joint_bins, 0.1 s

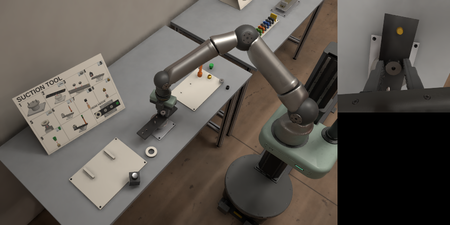R joints 92 53 53 89 -46 62 -44, 337 -496 85, 0 0 -100, -27 96 0, 31. Torso joints 492. Base. Camera 971 69 1249, -45 -38 -81, -66 75 1

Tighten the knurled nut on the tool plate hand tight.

131 131 134 128 122 131 88 72 128 128 128 128
